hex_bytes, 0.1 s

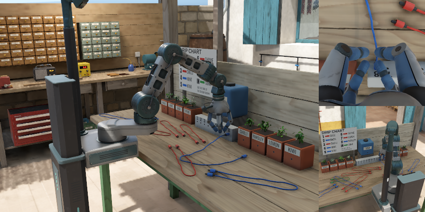R 300 538 1616, 7 100 4, 25 -6 97, 22, tips 0 -21 157, 21 0 157, 0 21 157, -20 0 157. Base. Camera 1466, -1 24 97, 100 3 0

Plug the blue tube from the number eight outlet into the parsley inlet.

79B6E379A81C8207C5DBA800800800800800800800800800800800800800800800
